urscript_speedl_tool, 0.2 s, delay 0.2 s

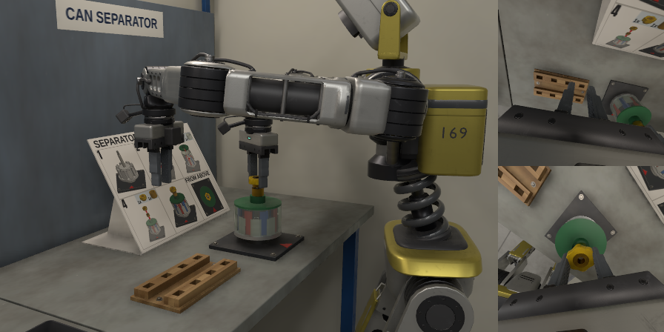R 21 267 1201, 0 100 0, -48 -1 88, 39. L -189 232 1067, 0 100 0, 48 0 88, 24. Base. Camera 1248, 0 19 98, 100 0 0

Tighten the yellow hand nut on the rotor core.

speedl(in_tool([0.005, 0.001, 0.000, 0.00, -0.01, 2.04]), a=5) # right
rq_move(186) # right
speedl(in_tool([0.000, 0.000, 0.000, 0.00, 0.00, 0.00]), a=5) # left
rq_move(199) # left
set_base([0.000, 0.000, 0.00])
